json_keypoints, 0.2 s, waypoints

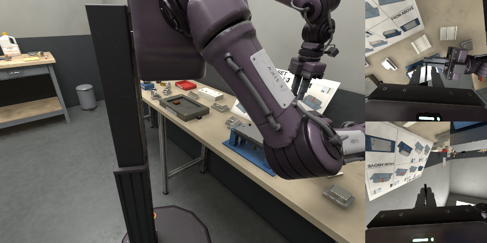R 499 -22 192, 2 100 1, -100 2 0, 5. L 498 -20 260, 0 0 -100, -2 -100 0, 26. Base. Camera -7 -592 510, 13 86 -49, 99 -15 1
{"right": {"points": [496.6, -142.1, 191.0, 511.1, -22.4, 191.8, 486.5, -21.9, 191.9]}, "left": {"points": [498.1, -20.5, 379.8, 497.2, -43.1, 259.8, 498.3, 2.6, 259.8]}, "base": [0.0, 0.0, 0.000]}

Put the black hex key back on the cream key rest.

{"right": {"points": [496.6, -142.5, 191.4, 508.8, -22.7, 192.0, 488.8, -22.4, 191.9]}, "left": {"points": [498.1, -21.5, 398.4, 497.3, -44.2, 278.4, 498.4, 1.4, 278.4]}, "base": [0.2, 0.4, 0.000]}
